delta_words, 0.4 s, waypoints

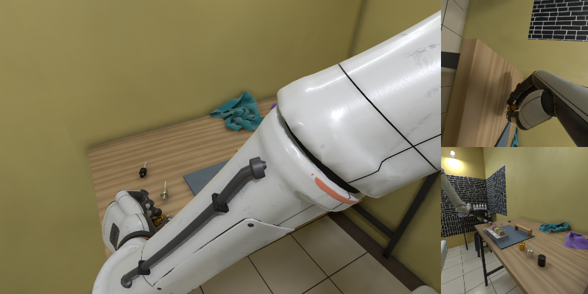R -155 479 389, 31 57 76, -93 0 38, 11, tips 21 48 177, 34 82 179, 9 80 177, -15 59 83, -31 58 75. Camera 513, -2 58 82, 100 3 0

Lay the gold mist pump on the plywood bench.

R down 4 near 2 close 11t501504499i499495498m500499500r500500500l500500500
